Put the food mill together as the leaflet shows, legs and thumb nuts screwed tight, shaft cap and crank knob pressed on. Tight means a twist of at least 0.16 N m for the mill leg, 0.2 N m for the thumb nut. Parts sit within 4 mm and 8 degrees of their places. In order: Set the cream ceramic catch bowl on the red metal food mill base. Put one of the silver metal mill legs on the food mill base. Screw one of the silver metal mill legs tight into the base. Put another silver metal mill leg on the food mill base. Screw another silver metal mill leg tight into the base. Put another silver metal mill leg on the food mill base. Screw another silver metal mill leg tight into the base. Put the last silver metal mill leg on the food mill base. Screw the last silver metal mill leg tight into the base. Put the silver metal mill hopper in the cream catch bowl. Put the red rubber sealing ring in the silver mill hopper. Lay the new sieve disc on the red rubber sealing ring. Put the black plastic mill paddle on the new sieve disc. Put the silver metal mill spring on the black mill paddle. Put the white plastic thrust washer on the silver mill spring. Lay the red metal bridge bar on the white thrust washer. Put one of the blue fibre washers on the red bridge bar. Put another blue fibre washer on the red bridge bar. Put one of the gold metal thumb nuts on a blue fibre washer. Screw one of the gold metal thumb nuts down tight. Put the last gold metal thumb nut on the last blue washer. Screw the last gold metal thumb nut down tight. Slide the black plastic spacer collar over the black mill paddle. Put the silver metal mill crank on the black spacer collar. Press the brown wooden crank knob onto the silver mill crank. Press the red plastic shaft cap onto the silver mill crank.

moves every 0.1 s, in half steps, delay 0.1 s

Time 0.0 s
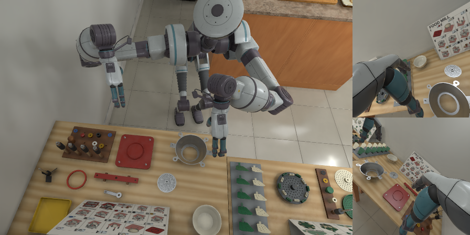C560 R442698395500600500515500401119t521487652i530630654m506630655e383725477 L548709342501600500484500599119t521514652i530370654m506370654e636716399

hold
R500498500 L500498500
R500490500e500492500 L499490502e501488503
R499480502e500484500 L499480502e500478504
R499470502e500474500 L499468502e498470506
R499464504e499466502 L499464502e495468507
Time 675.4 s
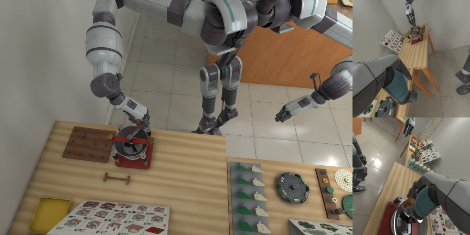C560 R463721367494600493594503465022t521535653i534579654m509577655e436632483 L644723378498600500592501540023t521472653i522412654m509446593e756678458

R500512500
R500510500
R498508499
hold
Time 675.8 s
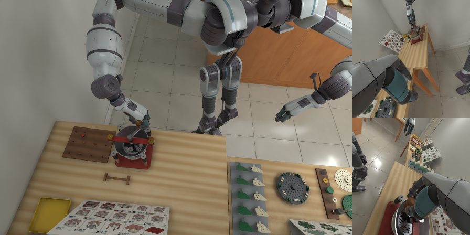C560 R463723367494600493594503465022t521535653i534579654m509577655e436632482 L644723378498600500592501540023t521472653i522412654m509446593e756678458

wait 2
R500500500
R500498500
hold
R500498500
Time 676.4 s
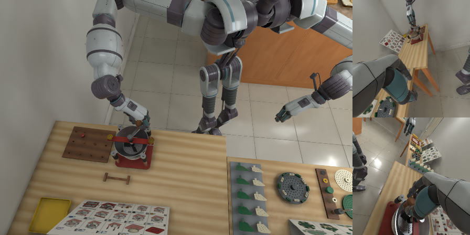C560 R463723367494600493594503465022t521535653i534579654m509577655e436632482 L644723378498600500592501540023t521472653i522412654m509446593e756678458

hold
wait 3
R500502500
R500504500
hold
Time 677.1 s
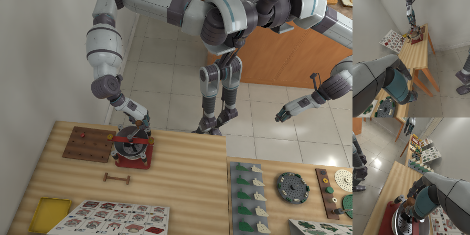C560 R463723367494600493594503465022t521535653i534579654m509577655e436632482 L644723378498600500592501540023t521472653i522412654m509446593e756678458

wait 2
R500502500
R499506497
R499508497
Rt500514496
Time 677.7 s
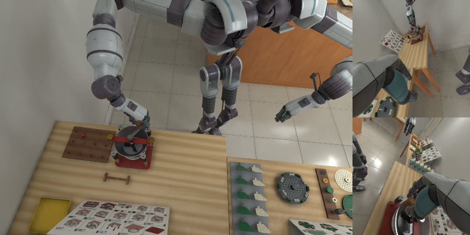C560 R463724367494600493594503465022t521535653i534579654m509577654e436633482 L644723378498600500592501540023t521472653i522412654m509446593e756678458

Rt500516495i499493498m500492497
Rt500518495i499492498
Rm499491497
hold
R498500499t500518495
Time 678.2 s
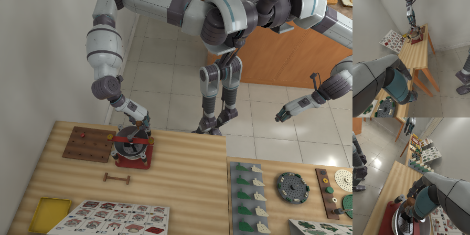C560 R463724367494600493594503465022t521535653i534579654m509577654e436633482 L644723378498600500592501540023t521472653i522412654m509446593e756678458

R499496497501500496500
R498492495502500494500
R498490493505500493500
R500490494505500493500t500515496i499493498m500492497
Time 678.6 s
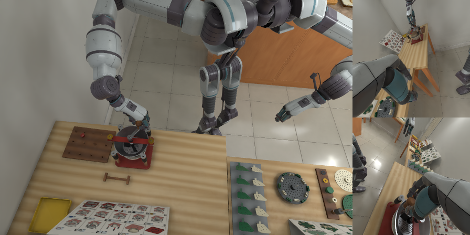C560 R463723366497600494594501465022t521535653i534579654m508577655e435633481 L644723378498600500592501540023t521472653i522412654m509446593e756678458

R500490494503500493500t500513497i499494499m500493497
R500492496
R501494498501500498500t499515496
Rt500517496i498492498m500492497
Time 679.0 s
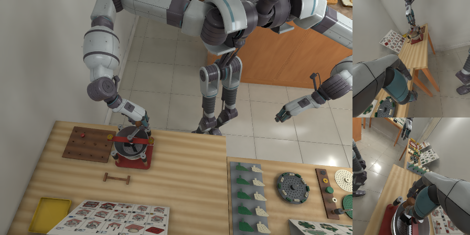C560 R463721365501600496593498465022t521535653i534579655m509577655e435634480 L644723378498600500592501540023t521472653i522412654m509446593e756678458

Rt500518495m500491496
hold
Rt500514496i499494498m500493497
Rt500505499i500498499m500498499
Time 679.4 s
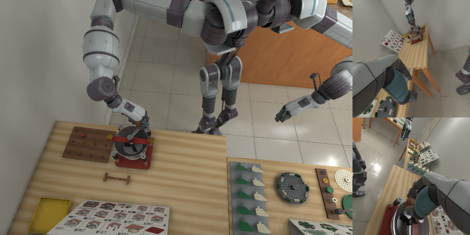C560 R463721365501600496593498464022t521535653i534579655m509577655e435634480 L644723378498600500592501540023t521472653i522412654m509446593e756678458

Rt500499500i500501500m500501500
hold
Rt500499500i500501500m500501500
Ri500501500m500501500
